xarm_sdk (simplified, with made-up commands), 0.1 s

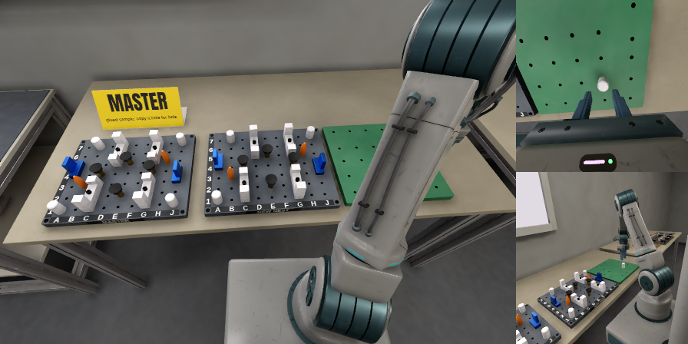R 434 -324 109, 0 1 -100, 5 -100 -1, 37. Base. Head -1 54. Camera -3 148 647, 58 -1 -81, -1 -100 0
arm.set_servo_cartesian([433.6, -324.2, 109.3, -179.5, -0.2, 2.9])
arm.set_gripper_position(289)
base.move(0.0, 0.0, 0.0)
head.move(-0.8, 54.5)

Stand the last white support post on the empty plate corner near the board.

arm.set_servo_cartesian([433.6, -327.2, 104.2, -179.8, -0.4, 2.8])
base.move(0.0, 0.1, 0.0)
head.move(-1.0, 54.4)
